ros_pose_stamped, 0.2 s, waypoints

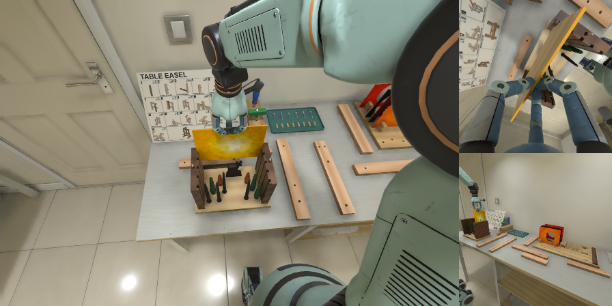R 409 230 300, 5 -1 -100, -99 -11 -5, 0, tips 0 -10 144, 6 5 142, -5 5 143. Base. Camera 40 213 742, 54 3 -84, 5 -100 0
pose: {position: {x: 0.4088, y: 0.2305, z: 0.3002}, orientation: {x: -0.744, y: 0.668, z: -0.020, w: 0.012}}
gripper: {position: 0.0004}
thumb: {thumb_x: 0.0000, thumb_y: -0.0102, thumb_z: 0.1443}
index: {index_x: 0.0057, index_y: 0.0046, index_z: 0.1425}
middle: {middle_x: -0.0052, middle_y: 0.0048, middle_z: 0.1428}
base: {forward: 0.0000, left: 0.0000, turn_left: 0.000}

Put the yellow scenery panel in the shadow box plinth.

pose: {position: {x: 0.4078, y: 0.2305, z: 0.2948}, orientation: {x: -0.744, y: 0.668, z: -0.020, w: 0.013}}
gripper: {position: 0.0000}
thumb: {thumb_x: 0.0000, thumb_y: 0.0026, thumb_z: 0.1372}
index: {index_x: -0.0071, index_y: -0.0044, index_z: 0.1333}
middle: {middle_x: 0.0073, middle_y: -0.0038, middle_z: 0.1338}
base: {forward: 0.0001, left: -0.0001, turn_left: 0.000}
